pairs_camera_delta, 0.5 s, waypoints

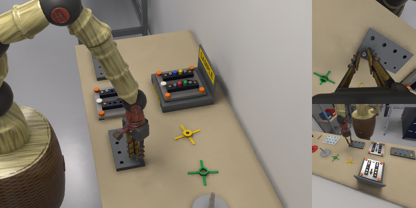R -71 189 1601, 0 72 70, -70 -49 51, 24. Base. Camera 1298, 0 -72 -69

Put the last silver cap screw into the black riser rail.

position x=+0 y=+0 z=+0 rotation rx=+0.0 ry=+0.1 rz=-0.1 grip=-24 | base forward=+0 left=+0 turn_left=+0.0
